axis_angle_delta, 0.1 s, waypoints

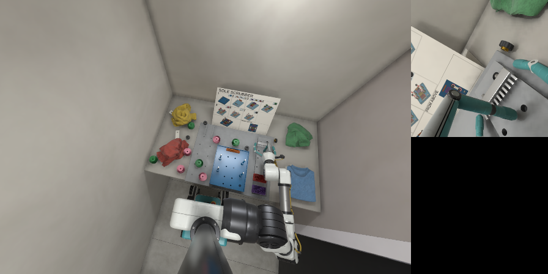R 539 -346 845, 88 -5 -47, -47 3 -88, 118, tips 0 53 154, 62 36 200, -62 36 199. Base. Camera 40 1 1919, 40 7 -91, 16 -99 0

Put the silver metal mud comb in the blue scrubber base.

position: 0.2 -0.1 -0.2; gripper: 11.8; thumb: 0.0 0.0 0.0; index: -0.1 0.0 0.0; middle: 0.0 0.0 0.0
base: 0.1 0.0 0.0
